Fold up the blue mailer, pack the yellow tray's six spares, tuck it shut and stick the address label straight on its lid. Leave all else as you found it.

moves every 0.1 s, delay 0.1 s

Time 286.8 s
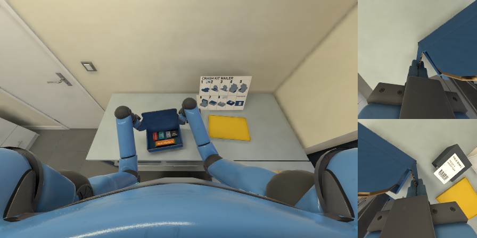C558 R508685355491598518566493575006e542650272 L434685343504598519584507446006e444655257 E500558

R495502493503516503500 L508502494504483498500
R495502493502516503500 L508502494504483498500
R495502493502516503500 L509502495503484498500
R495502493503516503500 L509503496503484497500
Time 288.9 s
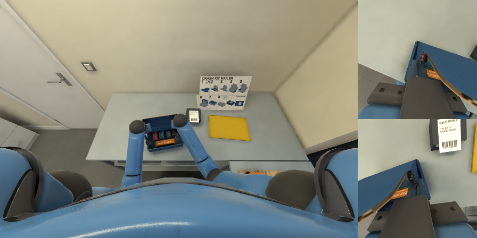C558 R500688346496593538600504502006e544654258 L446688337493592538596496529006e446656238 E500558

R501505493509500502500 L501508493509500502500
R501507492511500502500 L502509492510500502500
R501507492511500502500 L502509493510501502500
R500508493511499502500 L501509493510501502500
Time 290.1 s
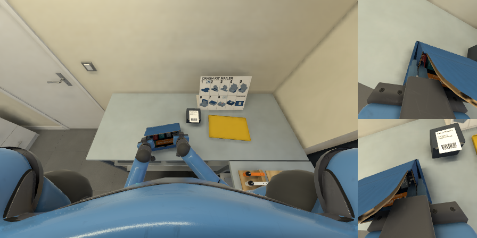C558 R501699339490565575599509505006e560656235 L447699330486564575596490526006e438649208 E500558

R500509497510499502500 L501511497509500502500
R500507497508499501500 L500509498507500501500
R499504498504500501500 L500506499504501500500
R499502499502500500500
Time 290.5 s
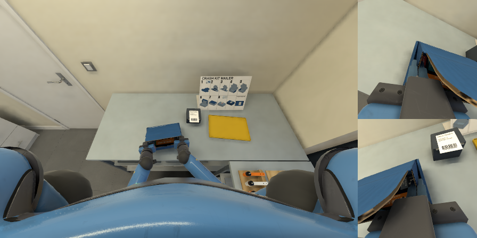C558 R501703338488554583599511507006e563655233 L447703329485553583596489524006e436648206 E500558

L500502500
hold
hold
R499499500500500500522
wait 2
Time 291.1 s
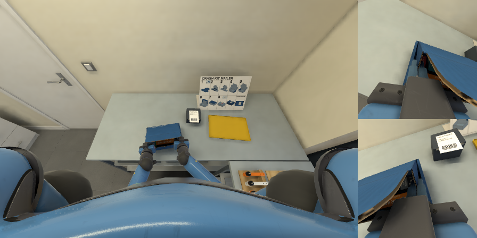C558 R501703338488553584599511507006e563655233 L447703329486553584596488524006e436648206 E500558

hold
hold
R500500500
hold
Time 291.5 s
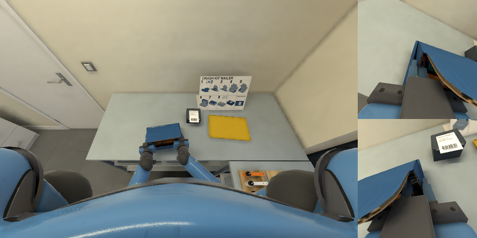C558 R501703338488553584599511507029e563655233 L447703329486553584597489524006e436648206 E500558

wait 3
R501497496
R502493490
R503488482
R503484475499500499500
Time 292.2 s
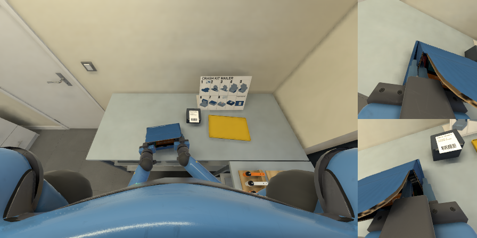C558 R502701334488553584599511507028e566655230 L447703329486553584597489524006e436648206 E500558

R500480471497499498500
R495477472494498497500 L500501500
R490477473492497496500
R487477475491496496500
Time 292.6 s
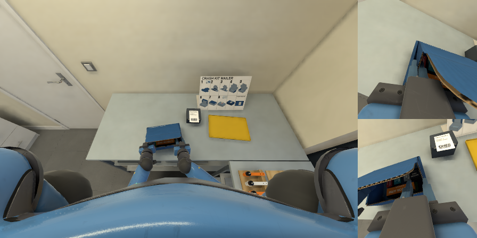C558 R501692322488559580599508509028e573653229 L447703329486553584597489524006e436648206 E500558

R485475480490497496500
R484471485489497495500
R484469490489497495500
R483469494489497495500
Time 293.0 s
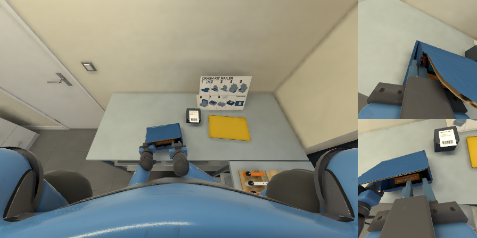C558 R494680314489571570599503513028e567655234 L447703329486553584597489524006e436648206 E500558

R480472498487498496500
R477476503486499496500
R474484510485499496500
R472493516485499497500 L500501500500500500500
